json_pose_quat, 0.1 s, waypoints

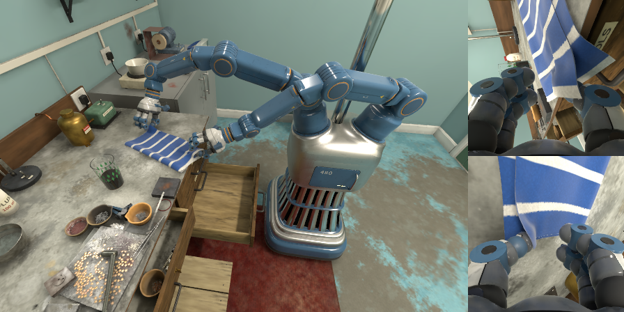R 124 -821 801, 54 -17 -82, 79 -24 57, 26, tips 0 -25 116, 15 24 117, -15 24 117. L 239 -572 796, 31 -88 -36, -12 34 -93, 22, tips 0 23 115, 15 -21 117, -15 -21 117. Camera 831 -347 1342, -72 -10 -69, -14 99 1
{"right": {"position": [0.124, -0.821, 0.801], "rotation": [0.240, 0.766, 0.570, 0.176], "gripper": 0.026, "thumb": [0.000, -0.025, 0.116], "index": [0.015, 0.024, 0.117], "middle": [-0.015, 0.024, 0.117]}, "left": {"position": [0.239, -0.572, 0.796], "rotation": [0.096, -0.140, 0.812, -0.559], "gripper": 0.022, "thumb": [0.000, 0.023, 0.115], "index": [0.015, -0.021, 0.117], "middle": [-0.015, -0.021, 0.117]}}

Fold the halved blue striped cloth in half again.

{"right": {"position": [0.112, -0.850, 0.804], "rotation": [0.241, 0.766, 0.569, 0.176], "gripper": 0.027, "index": [0.015, 0.025, 0.118]}, "left": {"position": [0.249, -0.545, 0.797], "rotation": [0.097, -0.138, 0.810, -0.562], "gripper": 0.023, "thumb": [0.000, 0.023, 0.116], "index": [0.015, -0.022, 0.118], "middle": [-0.015, -0.022, 0.117]}}
